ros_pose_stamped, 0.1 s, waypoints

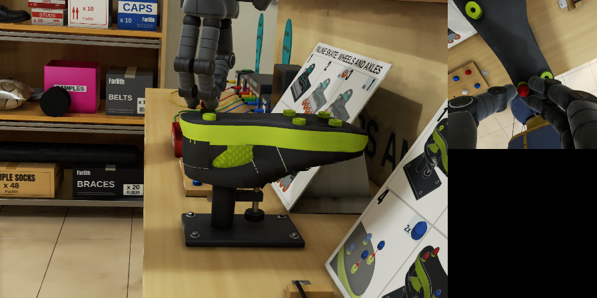R 568 -120 214, 0 -1 -100, -49 -87 1, 15, tips 0 -20 176, 15 18 178, -15 18 178. Base. Camera 473 -968 359, 14 96 -26, 99 -13 7
pose: {position: {x: 0.5679, y: -0.1197, z: 0.2141}, orientation: {x: 0.967, y: -0.255, z: -0.001, w: 0.004}}
gripper: {position: 0.0151}
thumb: {thumb_x: 0.0000, thumb_y: -0.0196, thumb_z: 0.1763}
index: {index_x: 0.0152, index_y: 0.0180, index_z: 0.1782}
middle: {middle_x: -0.0152, middle_y: 0.0180, middle_z: 0.1783}
base: {forward: 0.0000, left: 0.0000, turn_left: 0.000}

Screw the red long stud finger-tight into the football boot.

pose: {position: {x: 0.5664, y: -0.1191, z: 0.2138}, orientation: {x: 0.991, y: -0.131, z: -0.002, w: 0.002}}
gripper: {position: 0.0161}
thumb: {thumb_x: 0.0000, thumb_y: -0.0199, thumb_z: 0.1772}
middle: {middle_x: -0.0152, middle_y: 0.0185, middle_z: 0.1785}
base: {forward: 0.0000, left: 0.0001, turn_left: 0.001}
